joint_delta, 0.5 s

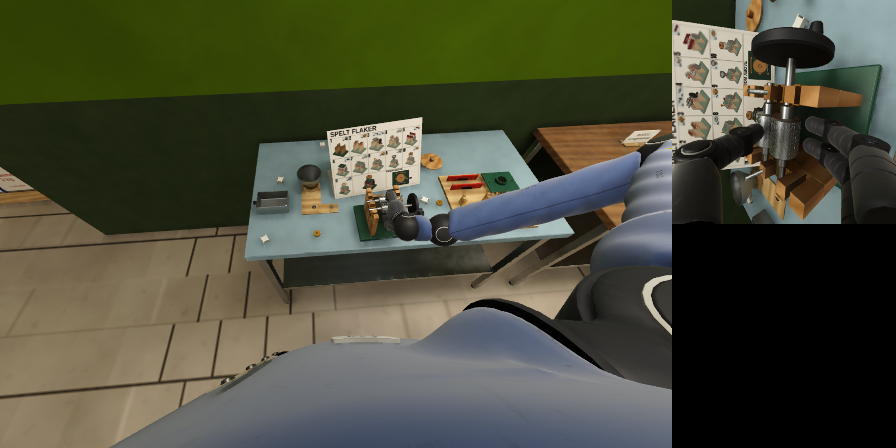R joints 67 62 -122 127 24 -71 -95, 643 -336 127, 73 -16 -66, -67 3 -74, 52, tips 0 -38 177, 15 37 178, -15 37 178. Torso joints 933. Base. Camera 124 -23 901, 53 -11 -84, -20 -98 0

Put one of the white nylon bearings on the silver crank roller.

R507501485516537490470499t500500500i500500500m500499500 B500500500
